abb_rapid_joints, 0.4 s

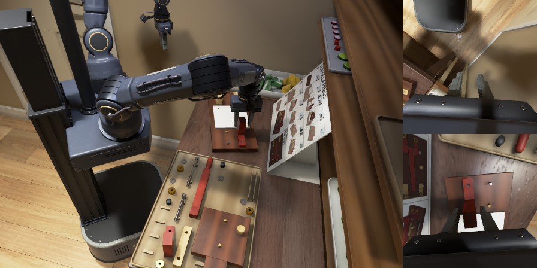R joints 35 48 44 95 -60 63 -35, 497 -256 857, 0 0 -100, -94 35 0, 43. L joints 0 11 -12 119 -23 48 3, 360 299 936, 0 -1 -100, 0 100 -1, 30. Torso joints 504. Base. Camera 1 -945 1601, 30 65 -70, 92 -39 3
T_ROB_R: MoveAbsJ [35.2,47.6,43.9,95.2,-60.1,63.4,-34.7], vmax, fine, tool0;
T_ROB_R: g_MoveTo 42.7;
T_ROB_L: MoveAbsJ [0.0,11.1,-12.0,118.8,-23.0,48.5,3.3], vmax, fine, tool0;
T_ROB_L: g_MoveTo 30.4;
Set_torso [504.2];
Set_base [0.0,0.0,0.0];

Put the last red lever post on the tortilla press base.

T_ROB_R: MoveAbsJ [37.5,41.8,45.1,97.8,-56.0,64.3,-30.5], vmax, fine, tool0;
T_ROB_R: g_MoveTo 39.7;
T_ROB_L: MoveAbsJ [0.0,11.2,-12.0,118.8,-23.0,48.4,3.3], vmax, fine, tool0;
Set_base [0.1,0.0,0.0];
